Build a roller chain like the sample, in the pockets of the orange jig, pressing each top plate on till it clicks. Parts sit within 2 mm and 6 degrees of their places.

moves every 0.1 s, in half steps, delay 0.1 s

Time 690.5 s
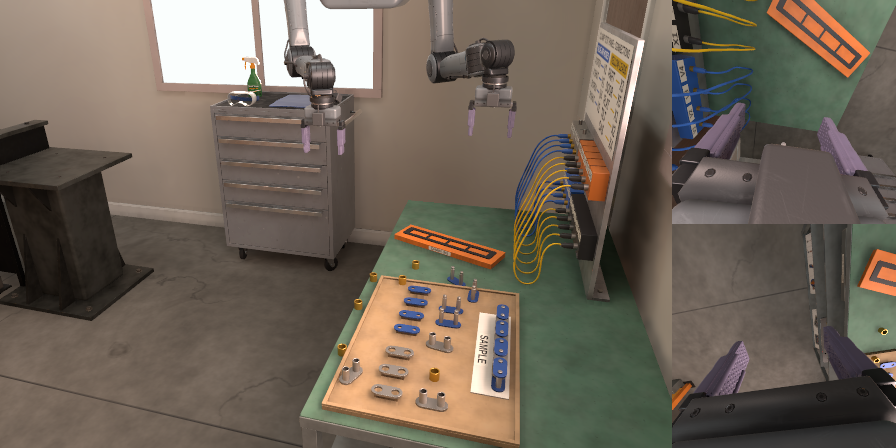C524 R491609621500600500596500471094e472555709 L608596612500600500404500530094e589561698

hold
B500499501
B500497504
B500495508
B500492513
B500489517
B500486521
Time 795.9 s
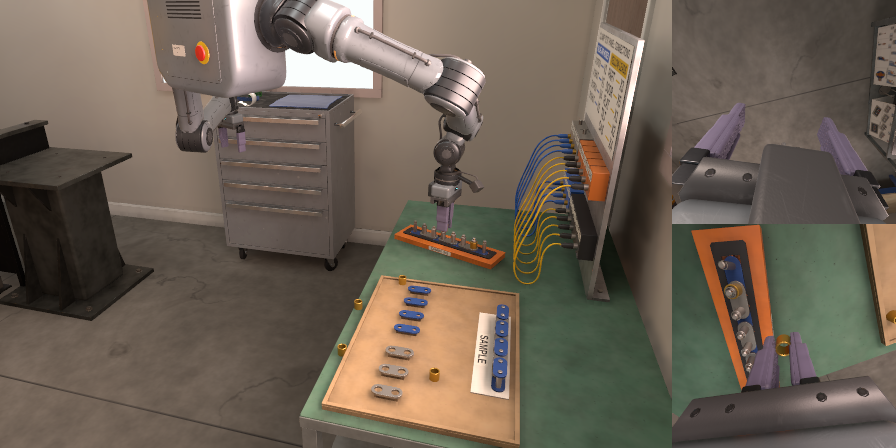C524 R577650576500600500443500418018e560547515 L403634726500600500574500432094e393598638

R554512529500512500500
R536514520500508498500
R522514510500506498500
R511510504
hold
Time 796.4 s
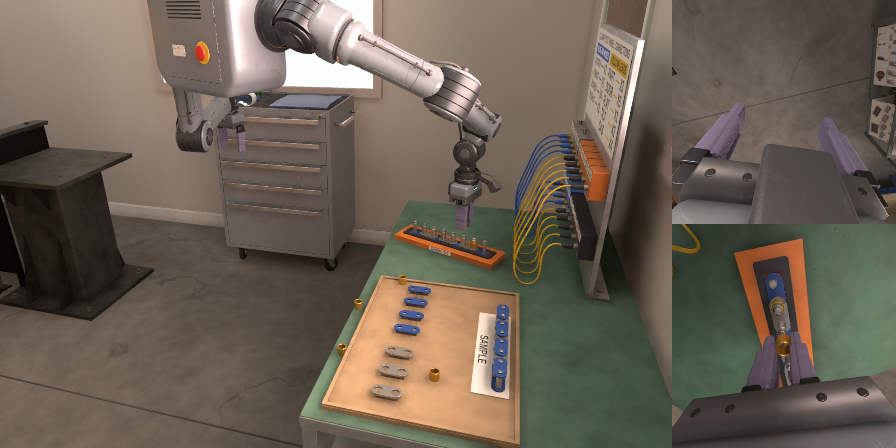C524 R587653582500600500436500423018e561550522 L403634726500600500574500432094e393598638

R500500500
hold
R500502498
R500510498
R498518498
R498520498
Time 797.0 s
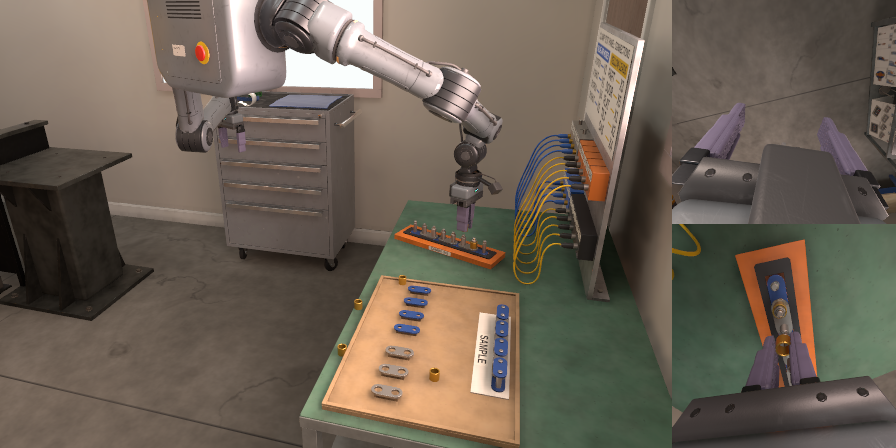C524 R588655582500600500436500423018e561551523 L403634726500600500574500432094e393598638

R500516498
R500512500
R500510500
R500508500
R500506500
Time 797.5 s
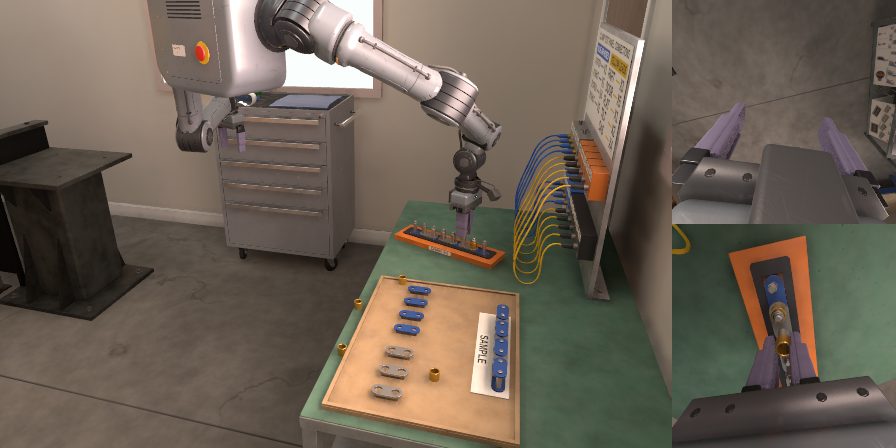C524 R588659581500600500436500423018e560553524 L403634726500600500574500432094e393598638

hold
hold
hold
R500508500
R500516500
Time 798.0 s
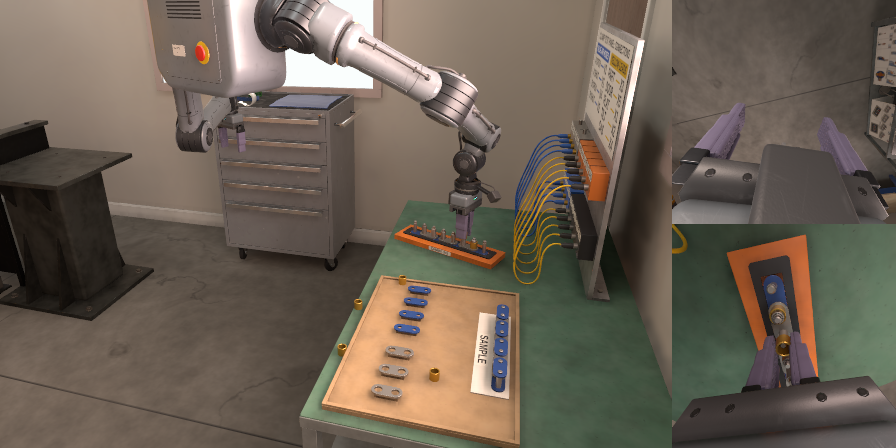C524 R588660581500600500436500423018e560553524 L403634726500600500574500432094e393598638

R498520500
R500518500
R500514500
R500508500502500500515
R500504500502500500512
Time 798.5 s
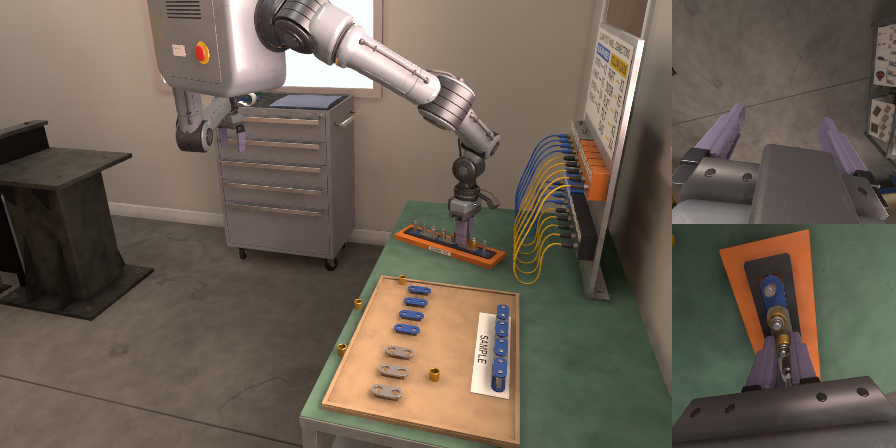C524 R588665582500600500436500423018e559556526 L403634726500600500574500432094e393598638

R500502498
hold
hold
hold
hold
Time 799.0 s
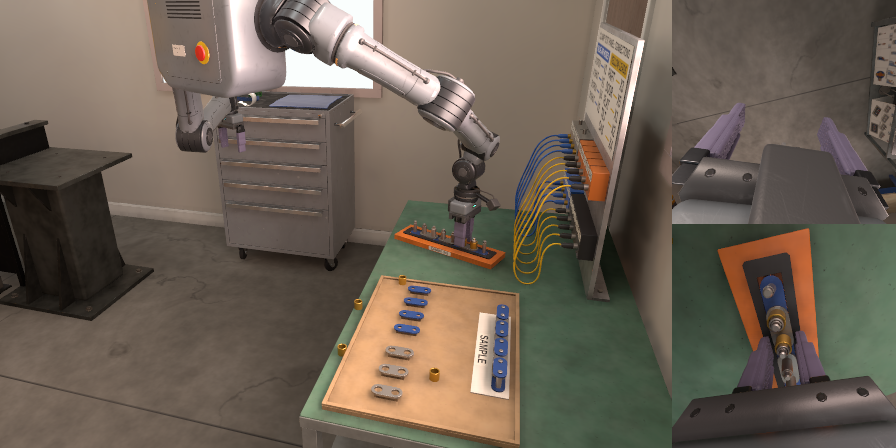C524 R588665581500600500436501423030e559556526 L403634726500600500574500432094e393598638

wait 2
R500490500
R500476500
R500466500
R498462498498500500505
R485466486498498500500
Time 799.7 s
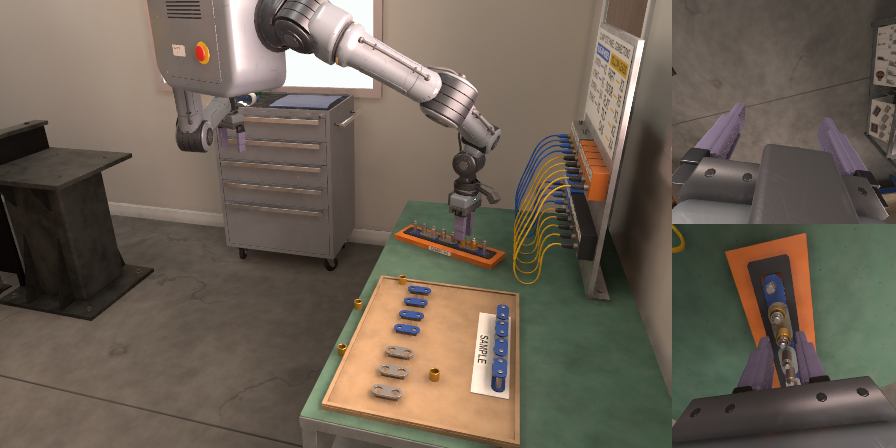C524 R587659581500600500436500423030e560554524 L403634726500600500574500432094e393598638

R468470471500494500500
R447478451500492500500
R432486437500492500505e494458432
R423492432500490502497e490458433
R423496432500490502500
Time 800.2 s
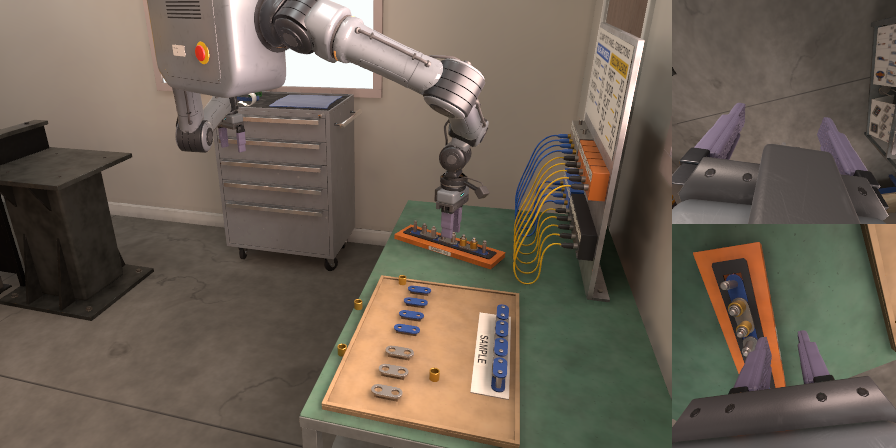C524 R574653569501600500441500419035e559546510 L403634726500600500574500432094e393598638

R423498430500490500500
R423500430500490500500
R423500430500490502500
R423500430500490502500
R425500430500490500500
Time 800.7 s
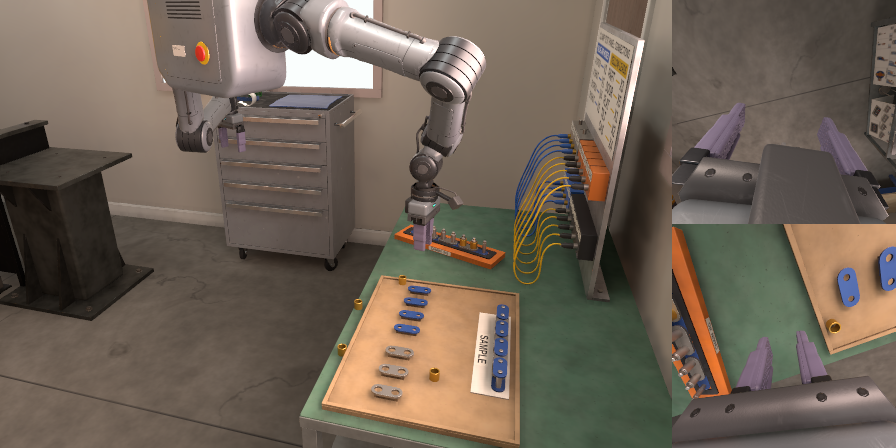C524 R553652550500600500449500414032e555535494 L403634726500600500574500432094e393598638

R423502432500490500500
R423502432500490500500
R423502430500490500500
R423506430500490502500
R425512432500490502500
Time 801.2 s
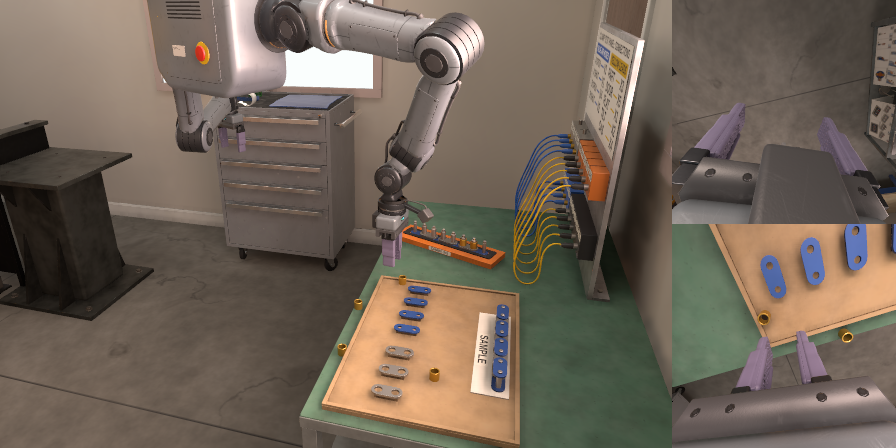C524 R531653531500600500457500410032e551524486 L403634726500600500574500432094e393598638

R428518436502490500500
R432524439502490500500
R447532451500490500500
R463538466500492500500
R479536483500494500500
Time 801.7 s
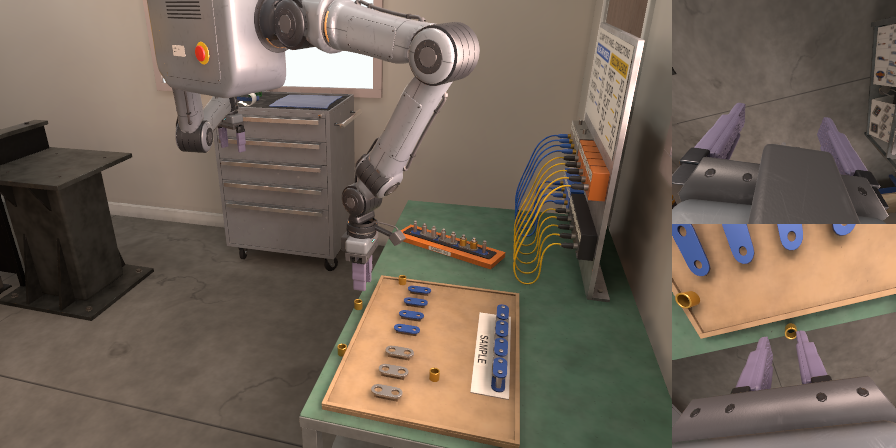C524 R513660515500600500466500406032e548526484 L403634726500600500574500432094e393598638

R491528494500494500500
R498514498
hold
hold
R502512502
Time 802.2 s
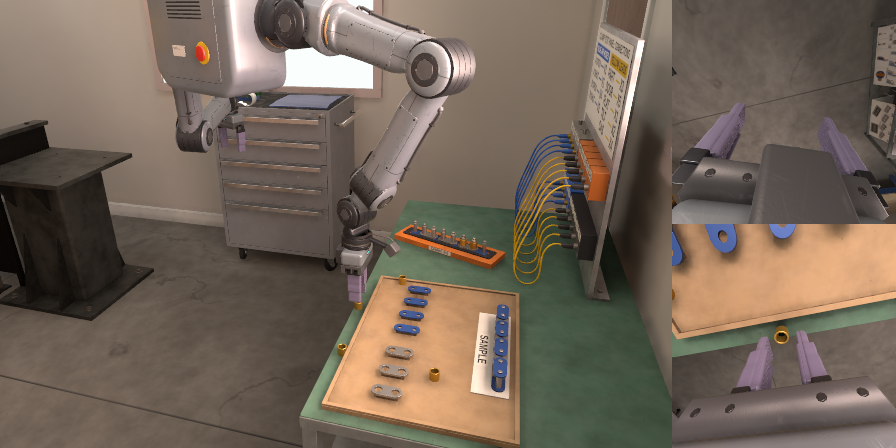C524 R511665513500600500469500405032e547532484 L403634726500600500574500432094e393598638

R503524504
R501526504
R500524502
R500520500
R500514502
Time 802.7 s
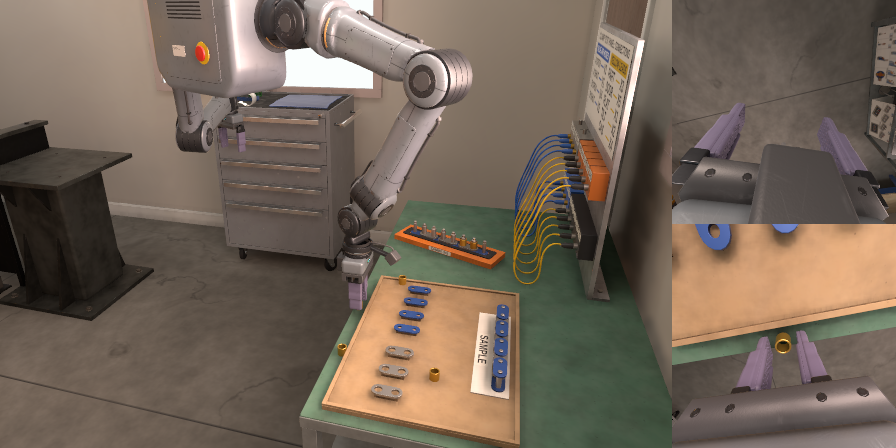C524 R512671514500600500469500405032e547536485 L403634726500600500574500432094e393598638

hold
hold
R500500500500500500468
hold
hold
hold
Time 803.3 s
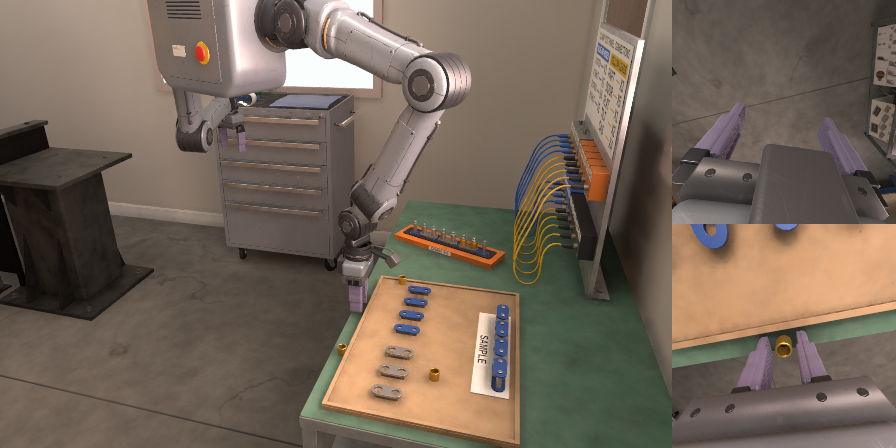C524 R512672514500600500469500405031e546538485 L403634726500600500574500432094e393598638

hold
hold
R498498500
R498490500
R500482500
R502472498
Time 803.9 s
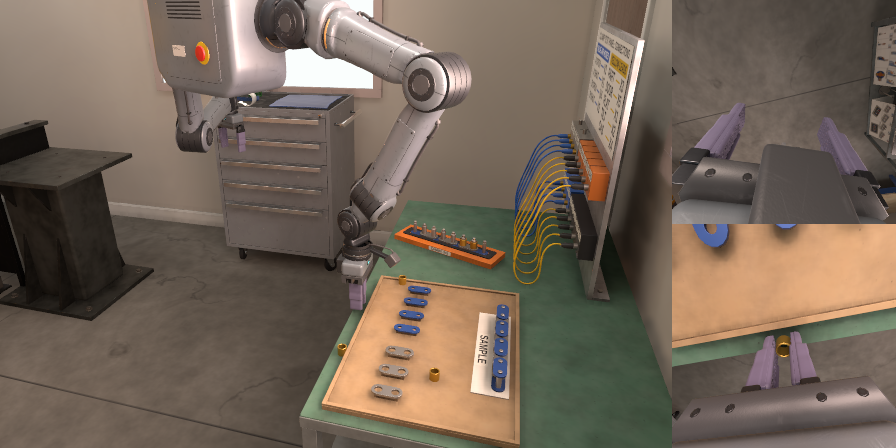C524 R511671514500600500469500405018e546537485 L403634726500600500574500432094e393598638

R502466498
R500470500
R500478500
R500490500
R500498500
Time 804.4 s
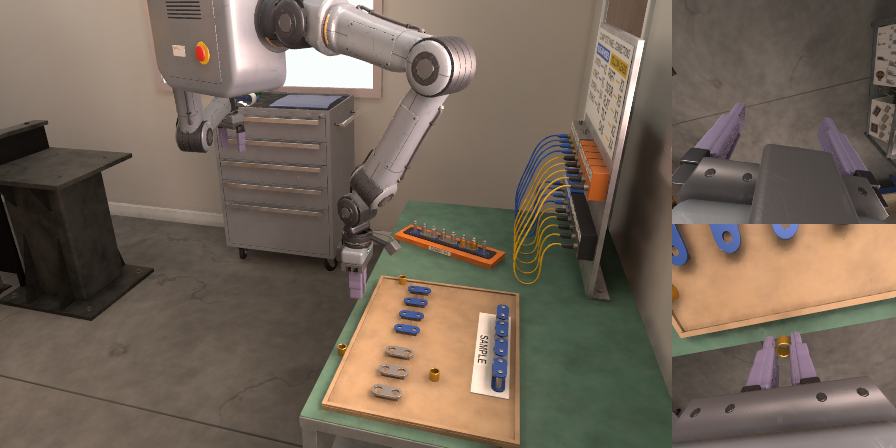C524 R512663514500600500469500405018e547531484 L403634726500600500574500432094e393598638

hold
hold
R505480505500502500500
R513458514500506500500
R534450533500508500500
R550454552500510500500
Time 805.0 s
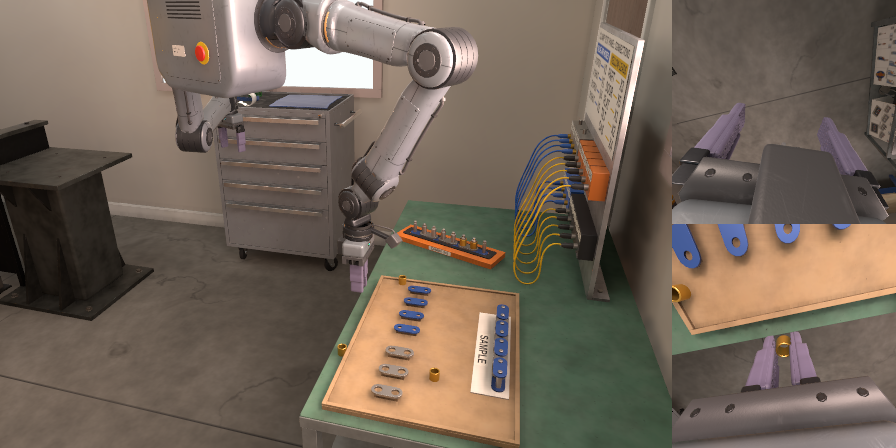C524 R513658515500600500467500406018e548526484 L403634726500600500574500432094e393598638

R563464566500510500500
R569476571500510500500
R572486575500510500500
R572494575500510500500
R572498577498510500500
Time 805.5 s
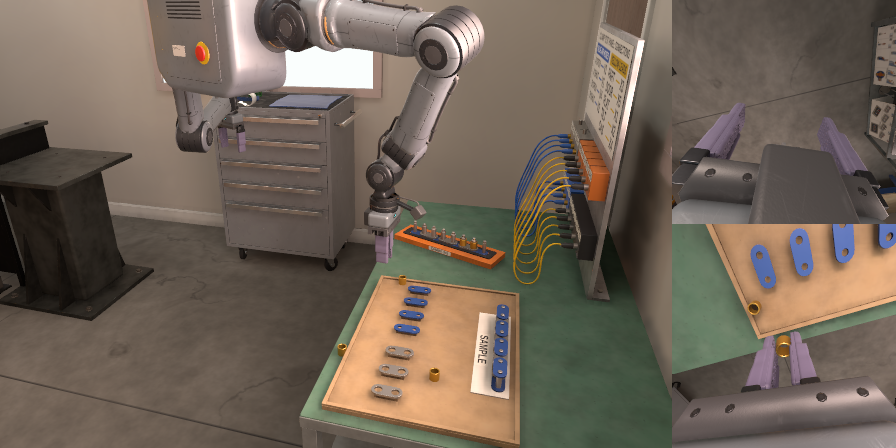C524 R530650533500600501458501409018e551522486 L403634726500600500574500432094e393598638

R572498577498510500500
R572500575500510500500e516544536
R572500575500510500500e520542543
R572500577500508500500
R572500577500508500500
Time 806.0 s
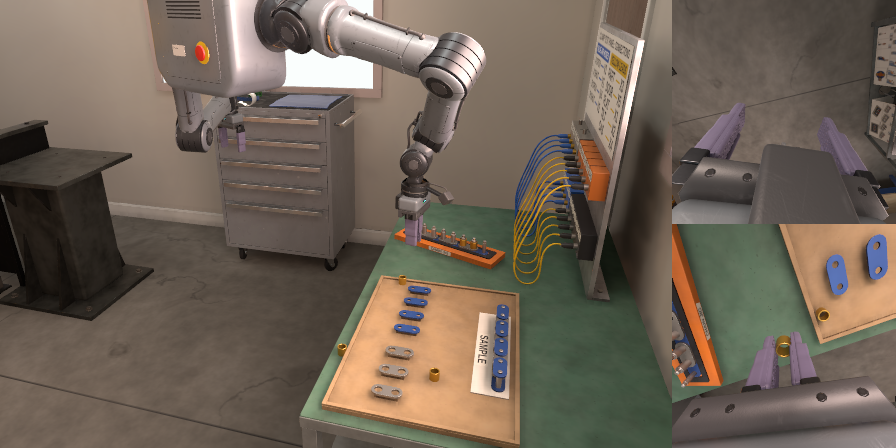C524 R553649556500600500449500414018e556537497 L403634726500600500574500432094e393598638

R572500575500510500500
R572502575500510498500
R570506573500510498500
R565508570500510500500
R555508559500510500500
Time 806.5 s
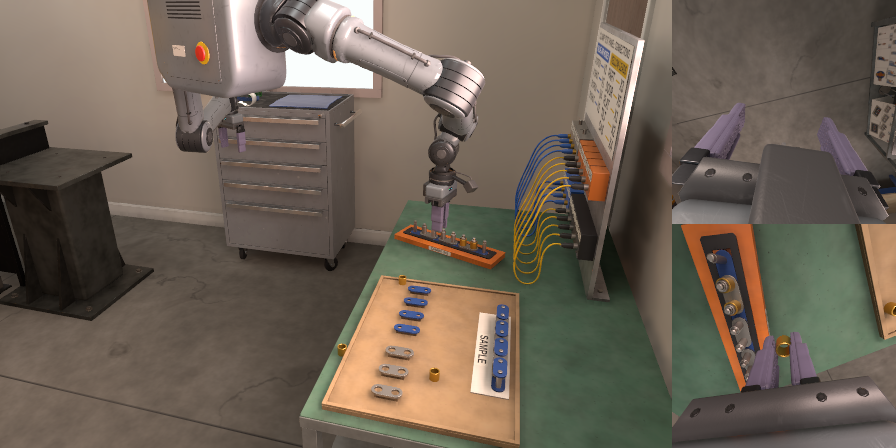C524 R571650575500600500442500419018e559546511 L403634726500600500574500432094e393598638

R545510549500510498500
R530514531500508498500
R517516517
R509510506500502500500
hold
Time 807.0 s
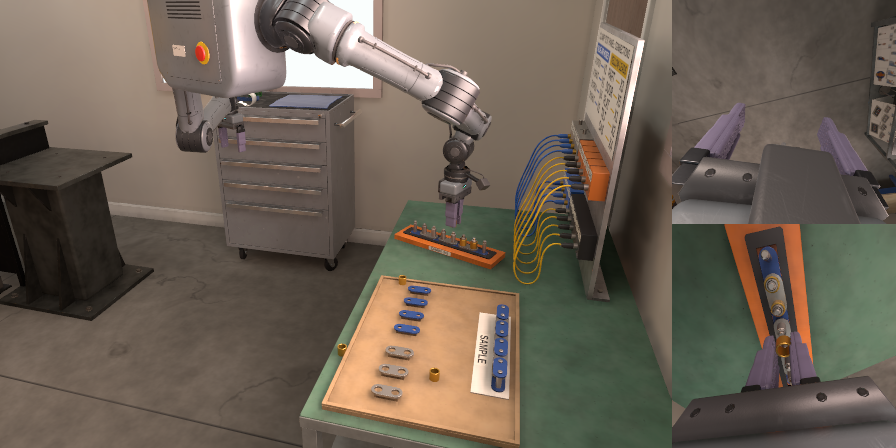C524 R582654587500600500436500423018e561553524 L403634726500600500574500432094e393598638

hold
hold
R500512500
R500522498
R498522498
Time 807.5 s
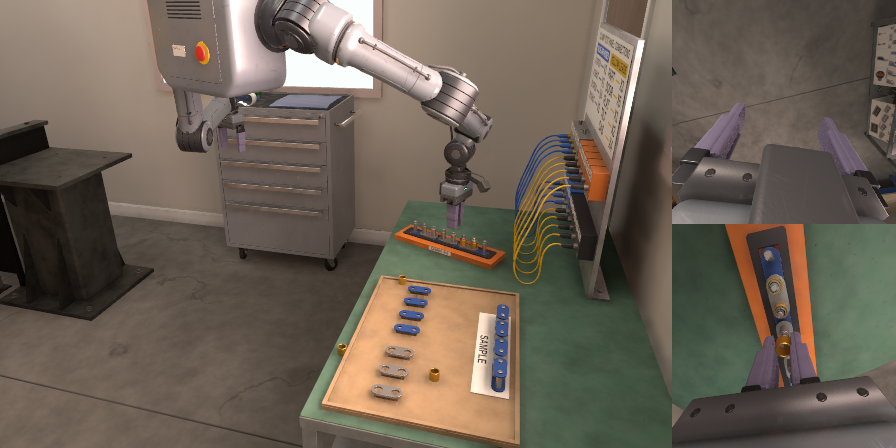C524 R582655587500600500436500423018e560553525 L403634726500600500574500432094e393598638

R500516500
R502510500
R500508502
R500508502
R500506500
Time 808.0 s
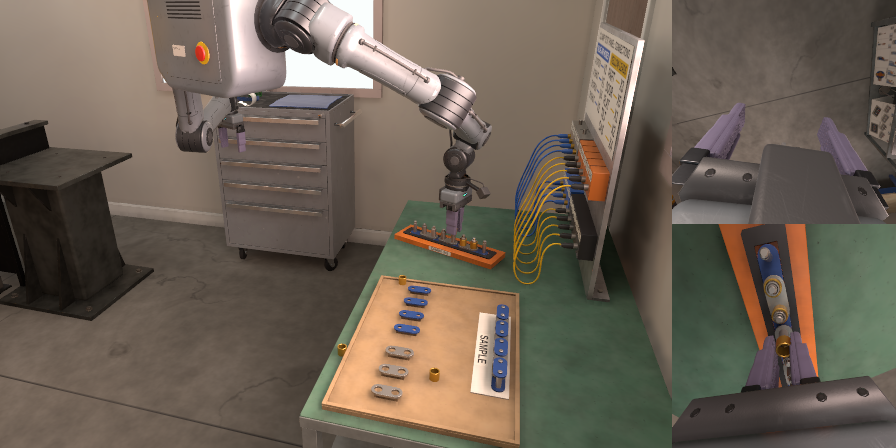C524 R582659587500600500436500423018e560555526 L403634726500600500574500432094e393598638

R500504500
hold
hold
hold
R500508500
R500516500
